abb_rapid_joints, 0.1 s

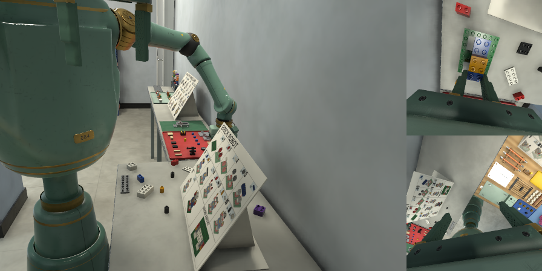R joints 126 30 -105 90 -99 114 -160, 451 -148 528, 0 0 -100, 0 -100 0, 110. L joints 45 85 -94 88 99 -46 -27, 258 563 82, 0 0 -100, -70 -72 0, 31. Torso joints 475. Base. Camera 797 -432 567, -51 79 -34, 83 55 6
T_ROB_R: MoveAbsJ [125.8,30.2,-104.9,90.4,-98.7,113.8,-160.4], vmax, fine, tool0;
T_ROB_R: g_MoveTo 110.0;
T_ROB_L: MoveAbsJ [45.5,84.5,-93.5,87.6,98.7,-46.3,-27.1], vmax, fine, tool0;
T_ROB_L: g_MoveTo 30.6;
Set_torso [475.3];
Set_base [0.0,0.0,0.0];

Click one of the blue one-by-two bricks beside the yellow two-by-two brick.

T_ROB_R: MoveAbsJ [125.8,30.4,-104.9,90.5,-98.7,113.8,-160.4], vmax, fine, tool0;
T_ROB_L: MoveAbsJ [45.4,84.6,-93.5,88.0,98.3,-46.2,-26.8], vmax, fine, tool0;
T_ROB_L: g_MoveTo 43.9;
Set_base [0.3,0.1,0.0];
